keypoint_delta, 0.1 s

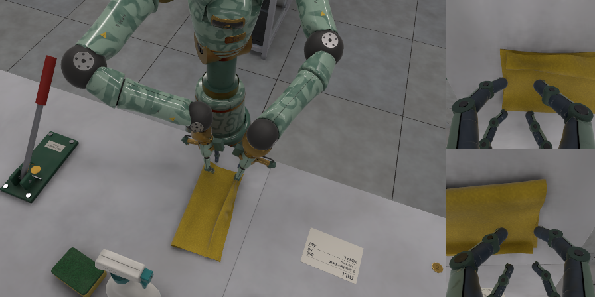R 12 786 523, 23 97 -8, 31 0 95, 22, tips 0 -16 97, 0 16 97. L 71 783 503, -22 97 8, -31 0 -95, 22, tips 0 16 96, 0 -16 97. Camera 825, 3 81 59, 100 -4 0

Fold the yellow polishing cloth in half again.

R501506499500500497502500506t500500500i500500500 L502507501496500494497500503t500500500i500500499
